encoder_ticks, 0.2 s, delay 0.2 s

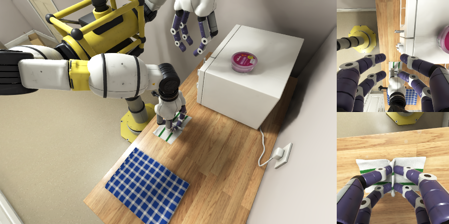R joints 125 22 -126 98 121 -67 -33, 681 -150 27, 0 0 -100, -4 100 0, 0, tips 29 -12 235, 29 14 235, -29 13 235, -29 -13 235. L joints 142 14 -117 81 -39 91 59, 635 80 359, 0 0 -100, 100 8 0, 40, tips 29 33 234, 29 -33 235, -29 -33 234, -29 33 235. Torso joints 563. Camera 1022 -467 797, -43 38 -82, 75 66 -9
3466,2294,615,3165,3427,1281,1675,0,29,-12,235,29,14,235,-29,13,235,-29,-13,235,3666,2209,717,2965,1600,3086,2721,40,29,33,234,29,-33,235,-29,-33,234,-29,33,235,563

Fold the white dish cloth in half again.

3499,2299,632,3148,3460,1239,1656,0,29,4,228,29,-10,225,-29,-10,225,-29,10,225,3666,2209,717,2965,1600,3085,2721,40,29,32,234,29,-33,235,-29,-33,235,-29,34,235,564
